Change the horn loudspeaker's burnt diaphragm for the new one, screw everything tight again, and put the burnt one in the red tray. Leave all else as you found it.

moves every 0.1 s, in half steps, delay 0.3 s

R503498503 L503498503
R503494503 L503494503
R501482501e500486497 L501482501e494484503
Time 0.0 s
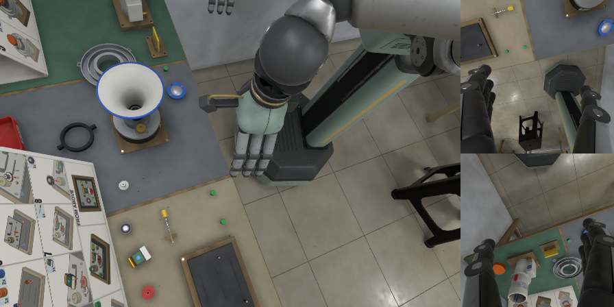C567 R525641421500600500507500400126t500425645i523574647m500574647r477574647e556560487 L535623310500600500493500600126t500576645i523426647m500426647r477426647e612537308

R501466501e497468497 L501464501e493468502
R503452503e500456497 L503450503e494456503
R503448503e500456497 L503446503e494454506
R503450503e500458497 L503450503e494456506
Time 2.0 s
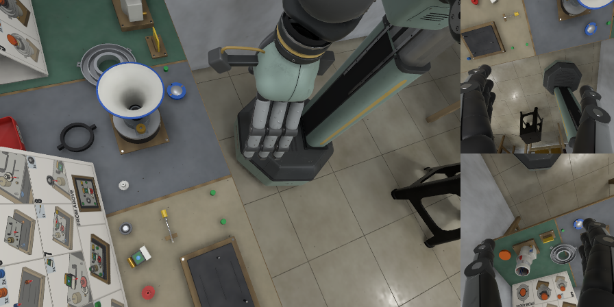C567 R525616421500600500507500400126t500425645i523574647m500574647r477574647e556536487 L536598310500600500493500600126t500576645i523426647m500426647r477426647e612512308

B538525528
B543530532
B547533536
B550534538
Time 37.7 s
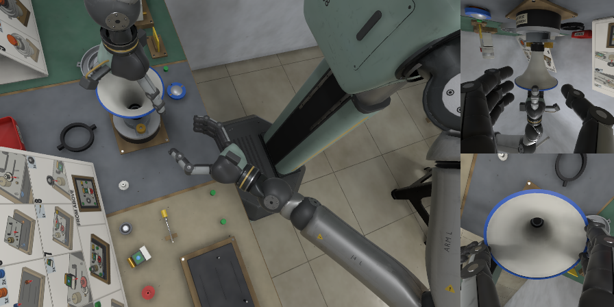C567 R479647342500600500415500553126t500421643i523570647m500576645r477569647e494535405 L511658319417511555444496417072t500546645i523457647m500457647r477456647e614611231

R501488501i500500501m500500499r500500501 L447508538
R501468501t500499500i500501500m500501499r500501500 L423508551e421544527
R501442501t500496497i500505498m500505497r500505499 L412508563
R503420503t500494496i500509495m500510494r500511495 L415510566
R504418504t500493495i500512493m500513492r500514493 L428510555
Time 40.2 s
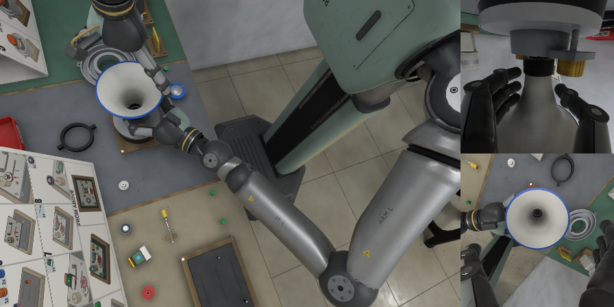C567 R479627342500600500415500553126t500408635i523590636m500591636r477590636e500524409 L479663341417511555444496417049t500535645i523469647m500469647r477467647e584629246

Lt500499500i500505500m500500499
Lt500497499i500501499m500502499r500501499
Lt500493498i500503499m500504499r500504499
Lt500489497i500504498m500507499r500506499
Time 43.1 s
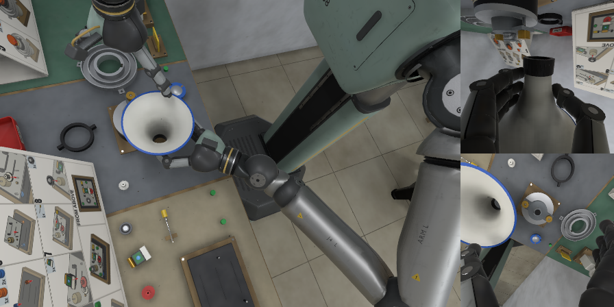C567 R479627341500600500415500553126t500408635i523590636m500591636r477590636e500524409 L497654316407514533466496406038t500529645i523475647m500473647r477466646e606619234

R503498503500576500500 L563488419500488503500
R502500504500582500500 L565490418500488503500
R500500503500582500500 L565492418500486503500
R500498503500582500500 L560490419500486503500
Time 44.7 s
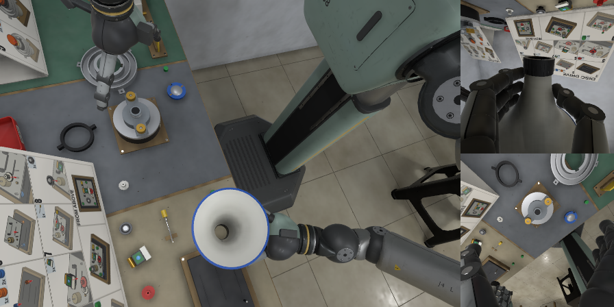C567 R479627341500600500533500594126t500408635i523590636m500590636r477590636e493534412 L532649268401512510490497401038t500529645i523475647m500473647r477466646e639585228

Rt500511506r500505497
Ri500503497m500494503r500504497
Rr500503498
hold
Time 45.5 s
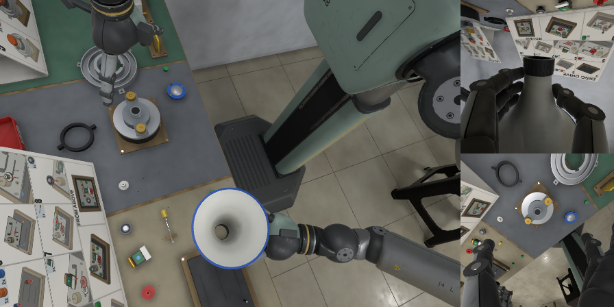C567 R479627341500600500533500594126t500424645i523602629m500574646r477603629e493534412 L532649268401512510490497401038t500529645i523475647m500473647r477466646e639585228

R493552521500586500500t500511500m500490500
R494558524499592501500t500509500m500489500 Li500506498m500508498
R495558523500592503500t500507500m500489500
R495560523500594500500t500506500m500489500
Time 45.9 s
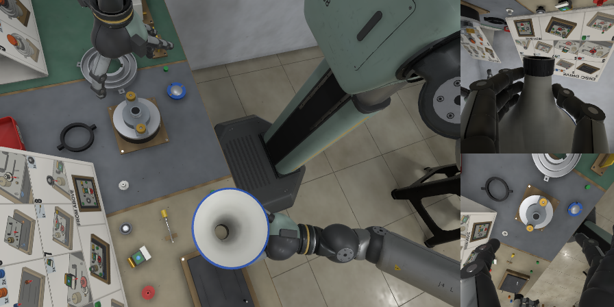C567 R478634344501600500568499574112t500434645i523602629m500563647r477603629e491538413 L532649268401512510490497401038t500529645i523475647m500473647r477466646e639585228

R495560523500594500500t500506500m500489500e483550512
R493560521500594500500t500507500m500489500e486548512
R492556520500590500500t500508500m500489500e488550510
R493548519500576500500t500509500m500488500e490542510
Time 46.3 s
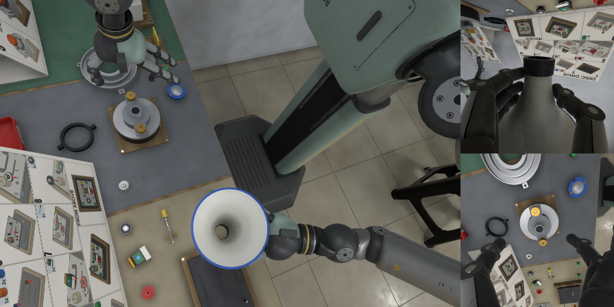C567 R476648348500600500599500513090t500443645i523602629m500550647r477603629e486550417 L532649268401512510490497401038t500529645i523475646m500474647r477466646e639585228

R496532516499556501500t500509500m500488500
R499516510499530501500t500509500m500488500
R502504504500510500500t500509500m500488500
Rt500509500m500495500
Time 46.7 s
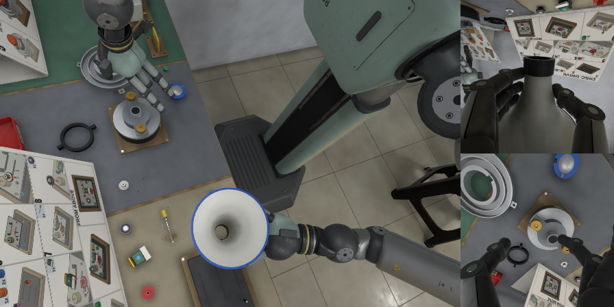C567 R474659352501600500589500454068t500451645i523602629m500537647r477603629e483559419 L531649268401512510490497401038t500529645i523476646m500474647r477466646e639585228

Rt500509500m500495500
Rt500510500m500497500
Rt500511500
Rm500499500
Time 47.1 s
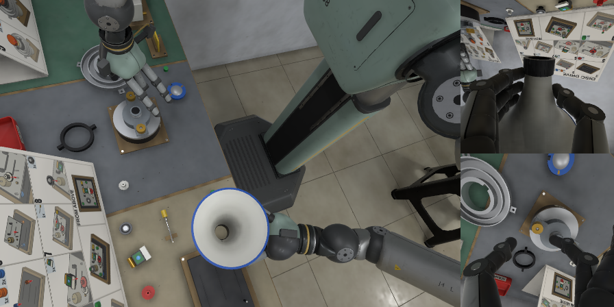C567 R474660352500600500584500446047t500460645i523602629m500526647r477603629e483561420 L532649268401512510490497401038t500529645i523476646m500474647r477466646e639585228

Rt500504499i500500501m500494499r500499501
R500502503t500502499m500499500r500500499
R503512503t500505499
R503524503t500505499m500496499r500500499
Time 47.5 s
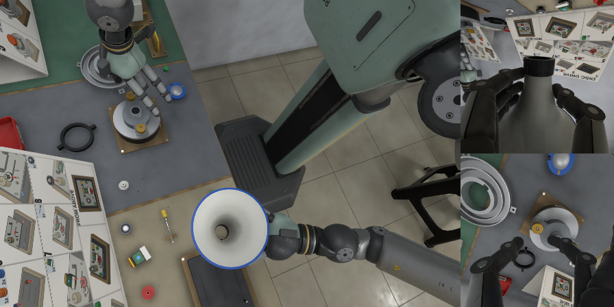C567 R474660352500600500584500446034t500471646i523602629m500523647r477603629e483561420 L532649268401512510490497401038t500529645i523476646m500474647r477466646e639585228

R503534503t500501500m500502500
R503536503m500501500
R504532501t500501501m500503501
R501524501m500499500
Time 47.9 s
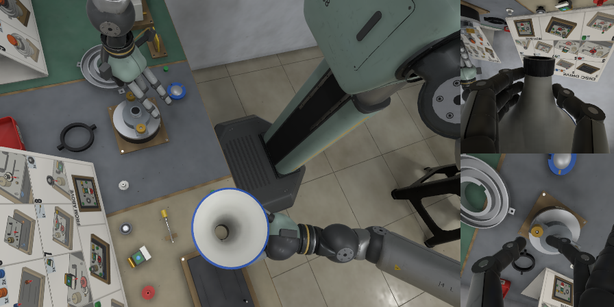C567 R474664352501600500584500446027t500475644i523602629m500520646r477599633e483563420 L532649268401512510490497401038t500529645i523476646m500474647r477466646e639585228

R502514504t500505500i500500499m500495500r500505496
Rt500505500
Rt500506500i500501499m500495500
R501498501t500505500m500495500
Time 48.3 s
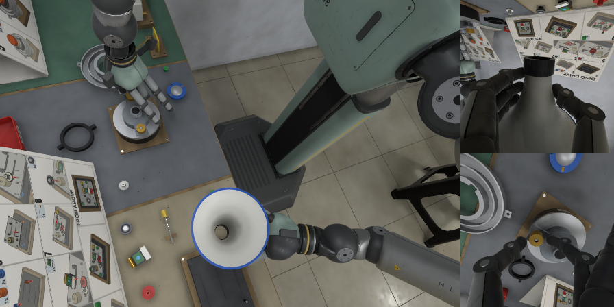C567 R475671352501600500584500446028t500475645i523602630m500521647r477598633e482568419 L531649268401512510490497401038t500529645i523476646m500474647r477466646e639585228

Rt500505500m500495500
Rt500503499m500497499
R501498501500492500500t500507497i500496503m500491496r500499501
R501498501500456500500t500511496i500494505m500484493r500496504
R501498501499418501500t500512495i500494505m500483492r500492506e503478491
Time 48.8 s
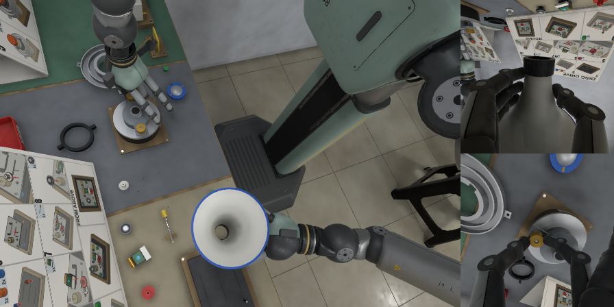C567 R475671352500600500584500446018t500480645i523603629m500516647r477602630e482568419 L532649268401512510490497401038t500529645i523476646m500474647r477466646e639585228

R503498503499402501500t500512496i500494505m500483493r500493506
R503498503500398500500i500494505m500483493r500494505
R501498501500398500500i500493505r500493504
R501498501500398500500t500512495i500493504r500495504e505474486
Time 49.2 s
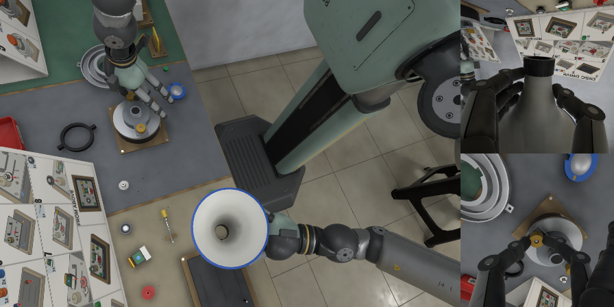C567 R475671352500600500597500475015t500482645i523598633m500515646r477597634e483566418 L531649268401512510490497401038t500529645i523476646m500474647r477466646e639585228

R501498501500396500500i500493504
R501496501500398500500i500493504
R501496501500398500500i500493504
R501498501499398499500i500493504
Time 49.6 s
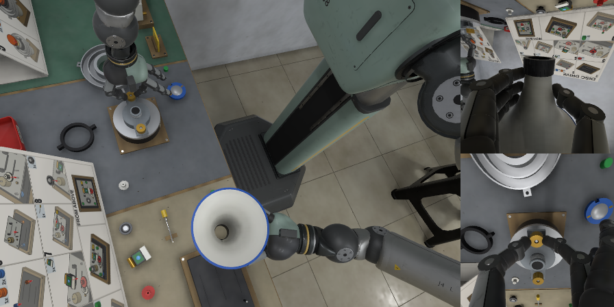C567 R475671353500600500587500549015t500482645i523590639m500514646r477588641e483561416 L531649268401512510490497401038t500529645i523476646m500474647r477466646e639585228

R503498500499398499500e503492494
R503496500500396500500t500511496i500496502e499504501
R503498500499398501500
R503498500499396501500e499504501
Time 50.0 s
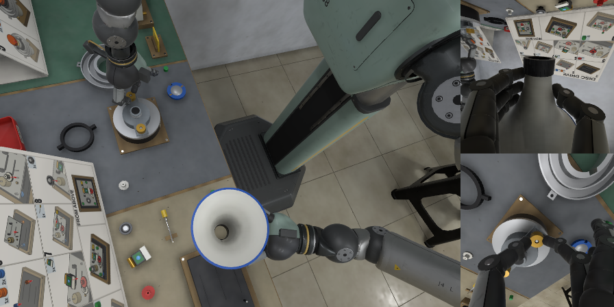C567 R475671353500600501529499596015t500482645i523582643m500515646r477587641e485556413 L531649268401512510490497401038t500529645i523476646m500474647r477466646e639585228

R503498500500398500500
R503498500499396499500
R504498501499396499500
R504498501500406500500t500508497m500486494r500501499
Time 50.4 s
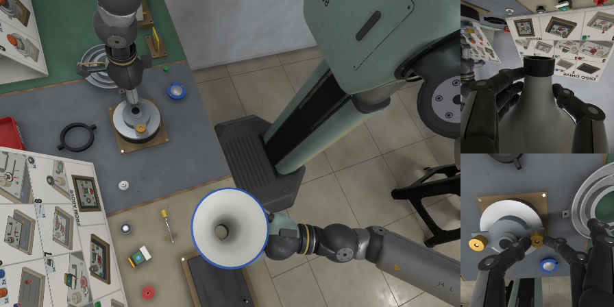C567 R474671353499600500454499589015t500483644i523579645m500515646r477587641e485556413 L531649268401512510490497401038t500529645i523476646m500474647r477466646e639585228

R504498501500440500500t500503499m500495498
Rt500499500m500500501r500501500
R501498501m500499500r500502499
Rt500498500m500499500
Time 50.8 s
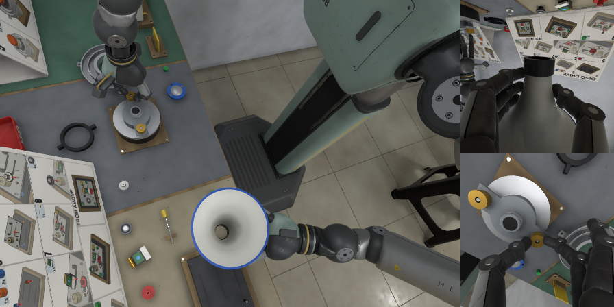C567 R474671352500600500406500534015t500483644i523578645m500516647r477587642e486552411 L531649268401512510490497401038t500529645i523476646m500474647r477466646e639585228

Rm500500499
Rt500497500m500502499
Rt500495500i500508496m500505499r500505497
Ri500514492m500505499r500507495
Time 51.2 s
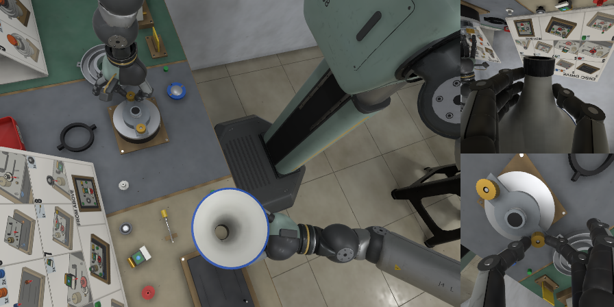C567 R475671352500600500403500526019t500481645i523578645m500518647r477587641e486551410 L532649268401512510490497401038t500529645i523476646m500474647r477466646e639585228

Ri500514492m500503500r500511491
R502498504500520500500i500513491r500509493
R500498503500558500500i500511491
R501498501500590500500i500509493r500504496
R503500503500602500500r500504497
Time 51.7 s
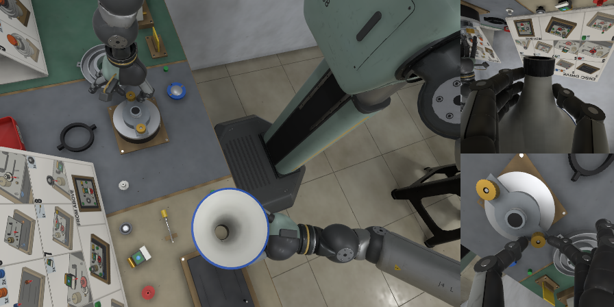C567 R475671352500600500403500526028t500477645i523590639m500523646r477591638e486551410 L532649268401512510490497401038t500529645i523476646m500474647r477466646e639585228

R502498504500604500500i500503498
R502498504500602500500
R501498501500600500500r500504496
R500500500500602500500t500499501r500504496
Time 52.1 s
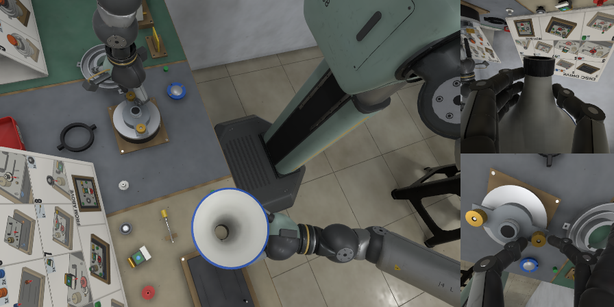C567 R475671352500600500433500574029t500476645i523602630m500523646r477595636e485556413 L532649268401512510490497401038t500529645i523476646m500474647r477466646e639585228

R501500501500602500500
R500498503501602501500r500502498e496520507
R500498503501604501500
R501500501500602500500
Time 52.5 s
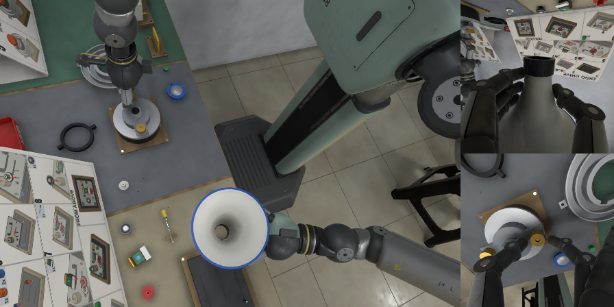C567 R475671352501600500503500600029t500477645i523602630m500523646r477598634e483562417 L532649268401512510490497401038t500529645i523476646m500474647r477466646e639585228

R501500501500600500500
R502500504500602500500e499518504
R502498504500604500500e500506500
R500498503500602500500e500500497
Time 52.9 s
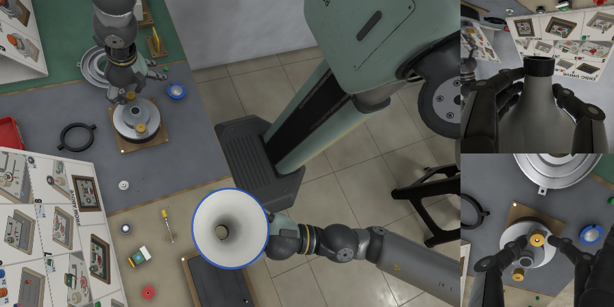C567 R475671352500600500572500569029t500476645i523602630m500523646r477596635e482567418 L532649268401512510490497401038t500529645i523476646m500474647r477466646e639585228

R501498501500602500500t500504500m500497500r500507494
R501500501500600500500t500506500m500495500e500502497
R502500504500584500500e501490496
R501498501500544500500t500506500m500495500
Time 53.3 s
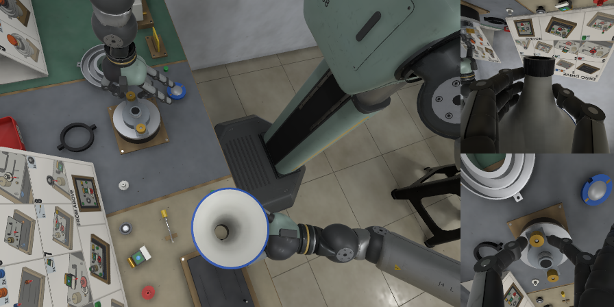C567 R474670352500600500600500500029t500476645i523602630m500523646r477596635e482569419 L531649268401512510490497401038t500529645i523476646m500474647r477466646e639585228

Rt500501500m500495500
Rm500495500
Rt500505499m500497499
Rt500510496i500498501m500491496r500499500
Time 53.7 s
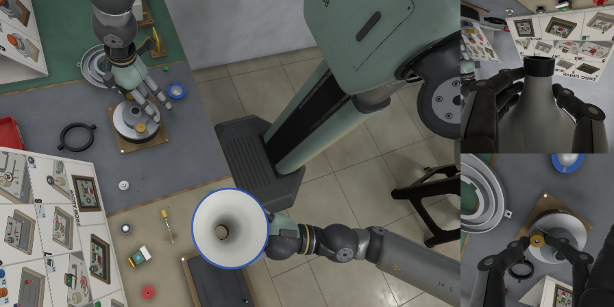C567 R474671352500600500585500447020t500480646i523602630m500518647r477600631e482569419 L532649268401512510490497401038t500529645i523476646m500474647r477466646e639585228

R502500504500496500500t500514494i500495504m500485493r500496503
R503498503500462500500t500514494i500492506m500483493r500494505
R503498503499422501500t500513495i500494505r500495504
R501498501499402501500i500496503r500496503
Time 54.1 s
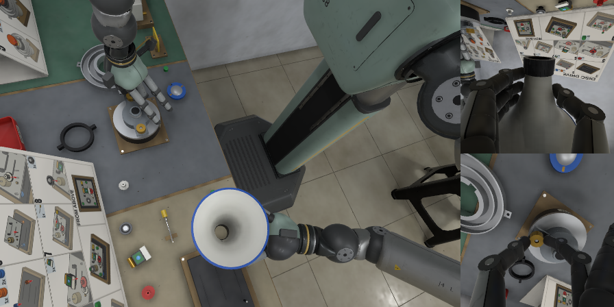C567 R474671352501600500585500447017t500481645i523600632m500516646r477599633e482569419 L531649268401512510490497401038t500529645i523476646m500474647r477466646e639585228

R501498501500398500500e504472484
R501498501500396500500i500499501r500497502
R501498501500398500500
R500496503500398500500
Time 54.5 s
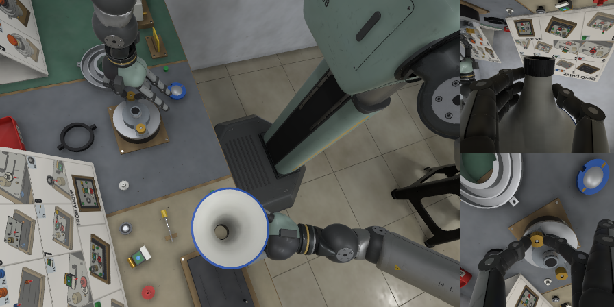C567 R475671352500600500600500501016t500482645i523590639m500516646r477592638e482566418 L531649268401512510490497401038t500529645i523476646m500474647r477466646e639585228

R501496501499398501500
R501496501499396501500r500498501e507472484
R503496503500398500500
R501498501500398500500e504484490
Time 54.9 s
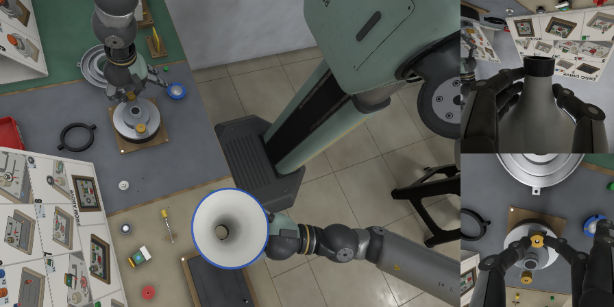C567 R474671352500600501571499570016t500482645i523589640m500516646r477589640e483561416 L532649268401512510490497401038t500529645i523476646m500474647r477466646e639585228

R501498501500396500500r500497502e501496496
R501496501500398500500e500502500
R503498503500398500500e500500500
R503498503499398499500m500483493r500499500e500500500
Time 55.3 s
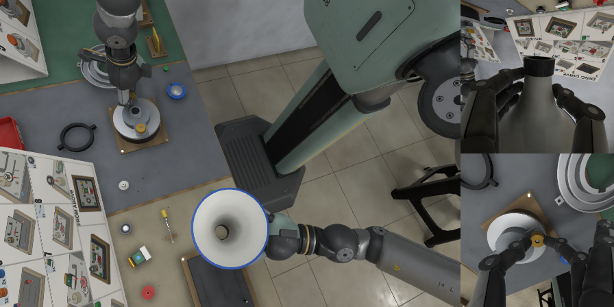C567 R475671352500600501502499600016t500483645i523589640m500516646r477587641e485556413 L532649268401512510490497401038t500529645i523476646m500474647r477466646e639585228

R501496501499398499500e499502504
R501498501500396500500
R501498501499402501500t500509497m500486495r500499501
R503496503500438500500t500503499m500494498r500499501
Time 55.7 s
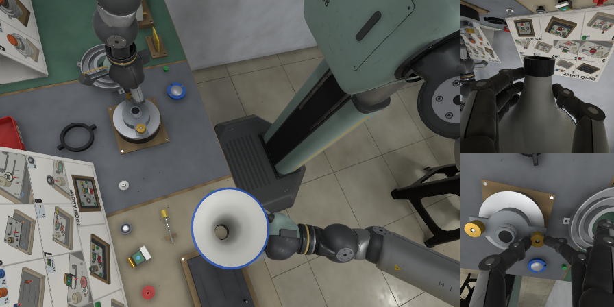C567 R475671352500600500433500574016t500483645i523589640m500516646r477584643e485556413 L531649268401512510490497401038t500529645i523476646m500474647r477466646e639585228

R503498503500476500500t500499500m500501500r500499500
R501498501
R501498501499508499500t500499500
R501498501500542500500t500499500m500500499r500501500
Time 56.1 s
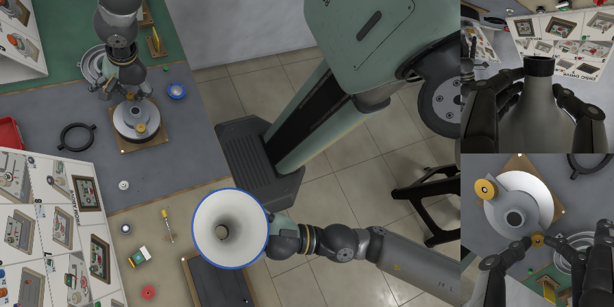C567 R475671353500600500403500526017t500483645i523589640m500517647r477584643e485553412 L532649268401512510490497401038t500529645i523476646m500474647r477466646e639585228

R500500503500578500500t500497500m500502500
R500500503500596500500t500495500i500504497m500504500r500506497
R502500504500602500500t500495500i500507495m500504500r500511493
R503498503500604500500i500510492m500502500r500514490
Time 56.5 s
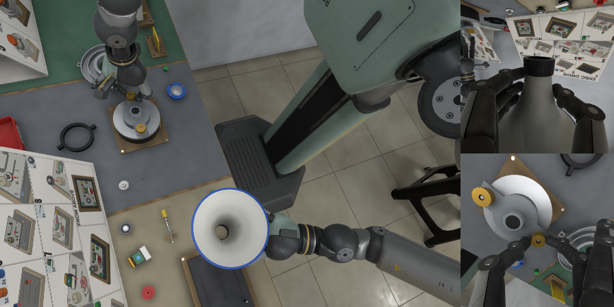C567 R475670352500600500411500545021t500481645i523589640m500520647r477584642e485554412 L532649268401512510490497401038t500529645i523476646m500474647r477466646e639585228

R500500503499602501500r500511491e496522507
R501500501499602501500r500507494 Li500504499m500508497
R501498501500600500500t500498500i500504497r500507494
R500498503500602500500i500503498r500507494
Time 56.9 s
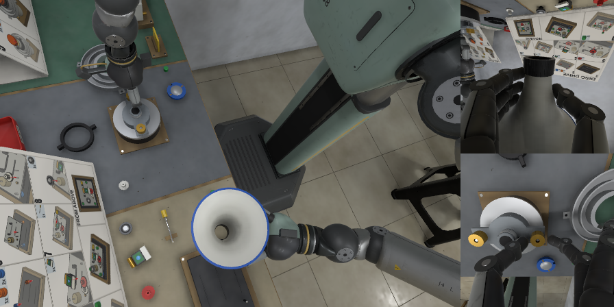C567 R475671352500600500466500594028t500478645i523596635m500523647r477596635e483560416 L532649268401512510490497401038t500529645i523476646m500474647r477466646e639585228

R500500503500602500500i500504497r500504496
R502500504500602500500i500504496r500502498
R500498503500602500500i500504496e499518499
R501498501500602500500
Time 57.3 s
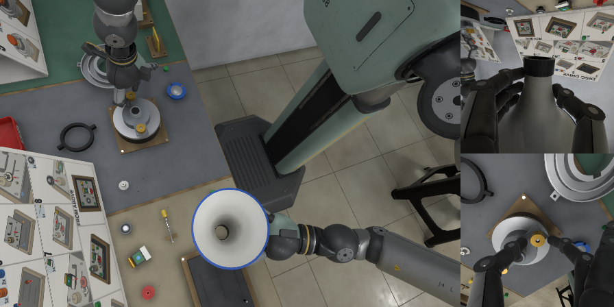C567 R475671352500600500540500591029t500476645i523598633m500523647r477602630e483565418 L532649268401512510490497401038t500529645i523475646m500474646r477467646e639585228

R501498501500602500500e500500497
R502500504500602500500
R501496501500602500500t500501500m500498500e500502497
R503500503500602500500t500504500m500495500e500504497
